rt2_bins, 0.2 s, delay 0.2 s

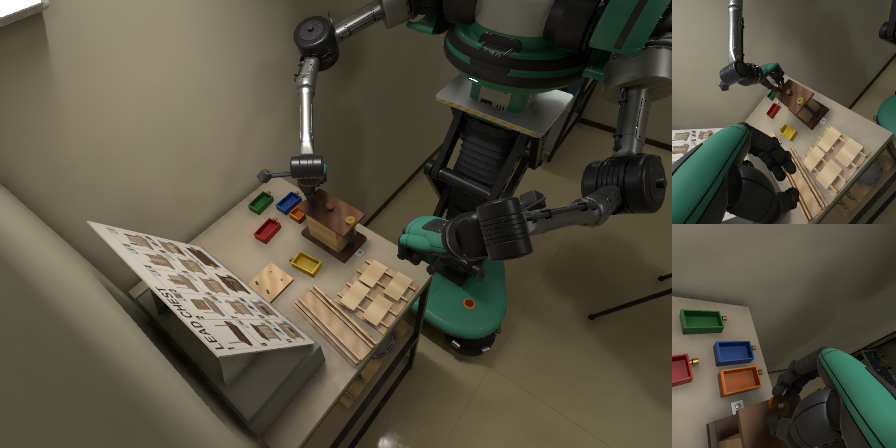R 439 -278 938, 1 0 -100, -67 -75 0, 18, tips 16 30 124, 24 62 125, 6 63 125, -10 43 56, -22 42 51. L 527 136 1109, 9 -1 -100, 21 98 0, 13, tips 15 -33 124, 24 -61 125, 7 -61 125, -10 -40 66, -21 -39 60. Base. Camera 862 297 1672, -41 -48 -78, -67 74 -9

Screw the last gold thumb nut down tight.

0 128 128 129 128 128 74 247 128 128 128 128 128 128 128 128 128 128 128 128 128 128 128 128 128 128 128 128 128 220 128 128 128 128 128 128 128 128 128 128 128 128 128 128 128 128 128 128
